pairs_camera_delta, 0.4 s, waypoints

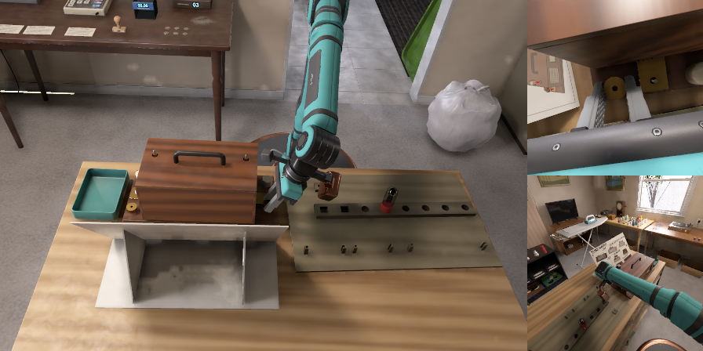R 14 71 1159, -50 61 62, -3 -73 69, 25. Camera 954, 5 -69 -72

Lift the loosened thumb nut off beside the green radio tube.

position x=-1 y=+25 z=+16 rotation rx=-0.3 ry=+1.4 rz=+1.5 grip=+17
